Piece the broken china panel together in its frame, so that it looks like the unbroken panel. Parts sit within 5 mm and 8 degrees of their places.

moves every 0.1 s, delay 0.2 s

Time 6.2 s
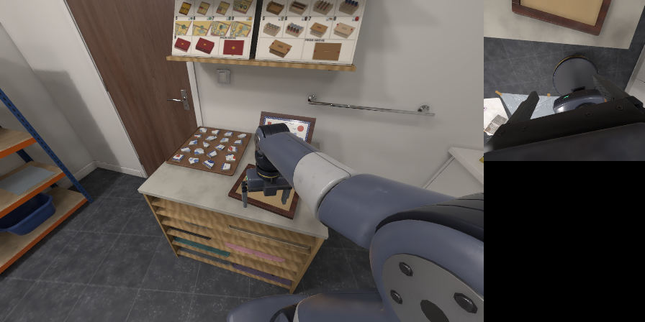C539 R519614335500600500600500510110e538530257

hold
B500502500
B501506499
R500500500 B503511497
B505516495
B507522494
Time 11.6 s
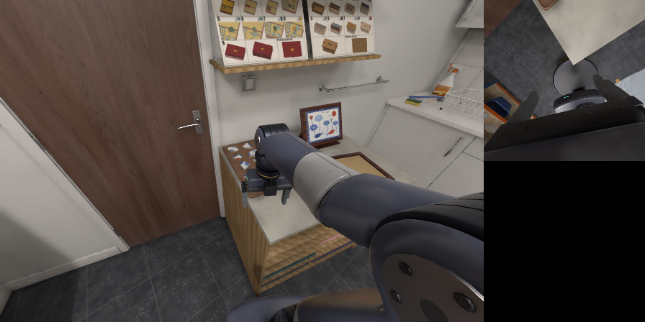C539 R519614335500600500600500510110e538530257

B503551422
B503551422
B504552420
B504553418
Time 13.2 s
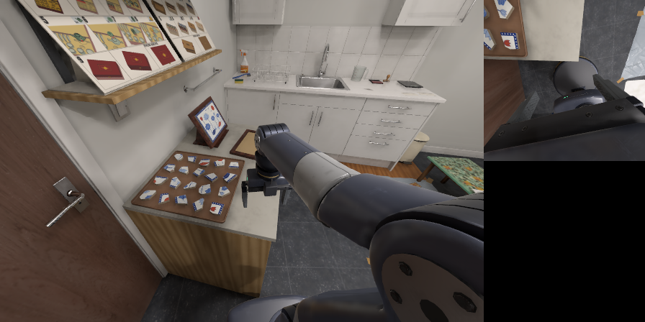C539 R519614335500600500600500510110e538530257

B501531452
B501528457
B501524463
B500520470
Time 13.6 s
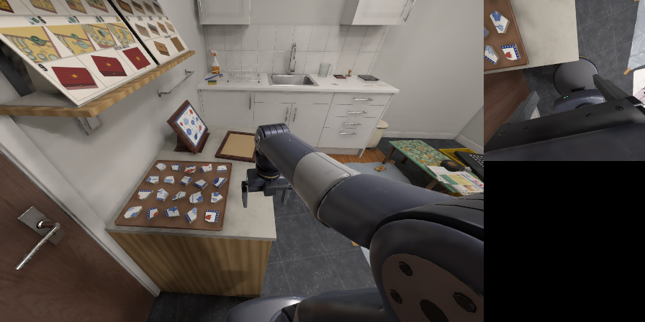C539 R519614335500600500600500510110e538530257

B500515478
B500510484
B500506490
B500504496
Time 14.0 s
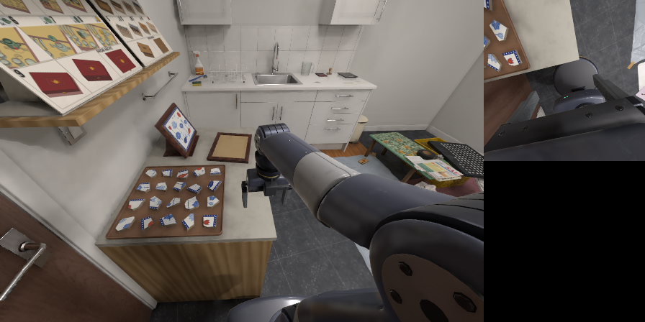C539 R519614335500600500600500510110e538530257

B500509499
B500521500
B501534501
B501544501
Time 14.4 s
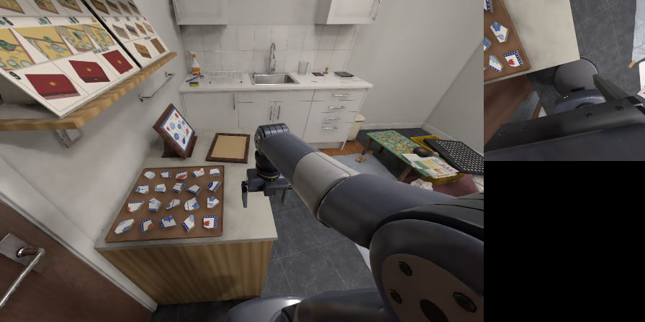C539 R519615335500600500600500510110e537530257

B501552500
B501559500
B501562500
B501561500
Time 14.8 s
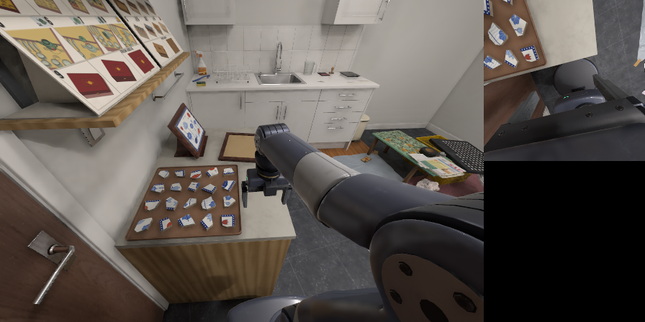C539 R519614335500600500600500510110e537530257

B502558500
B502550500
B501542500
B500532500
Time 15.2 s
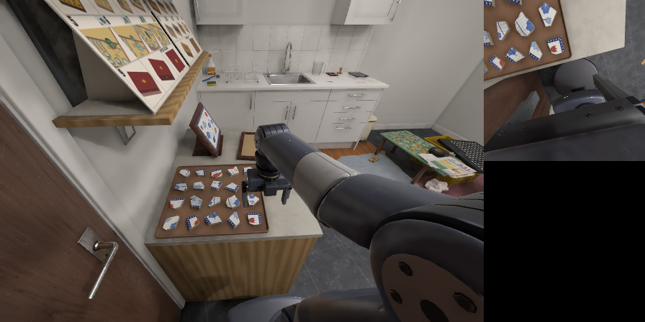C539 R519614335501600500600499510110e538530257

B500519500
hold
hold
hold
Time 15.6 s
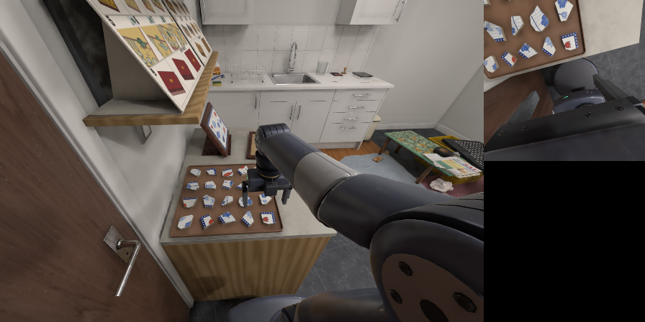C539 R519614335500600500600500510110e538530257

hold
R497504503499499500500
R493510508497499500500
R487518516495498499500
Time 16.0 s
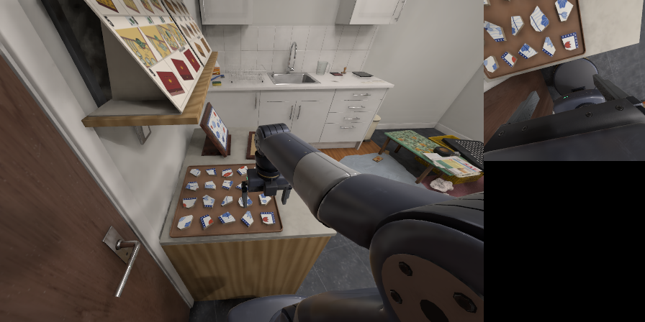C539 R518615336500600499599500510110e537530258

R482524522493497499500
R480527525492497499500
R479527524493497499500
R479528522493496499500
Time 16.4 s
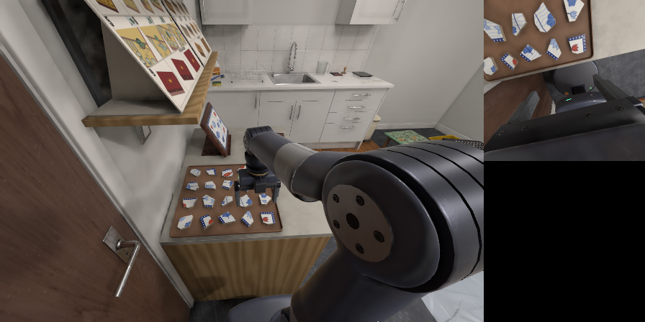C539 R511625344502599489599499514110e532532277

R479530523493496499500
R480530525493497499500
R481528526493497499500
R485521520495497500500
